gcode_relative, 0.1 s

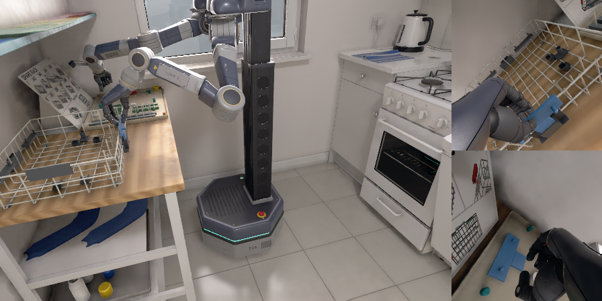R 640 -311 903, 0 0 -100, -1 -100 0, 9, tips 18 30 106, 18 64 107, 6 44 74, -10 40 66, -21 39 60. L 498 294 959, 4 -1 -100, -98 18 -4, 1, tips 15 -37 124, 21 -55 126, 4 -52 126, -12 -50 120, -27 -50 110. Base. Camera 340 1257 1328, -19 -85 -50, -97 25 -6

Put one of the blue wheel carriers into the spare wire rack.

T1 G91 G1 X0.0 Y0.0 Z0.0 A0.0 B0.0 C0.0 S8.7
T2 G91 G1 X0.2 Y-0.1 Z-1.2 A0.0 B0.0 C0.0 S0.2
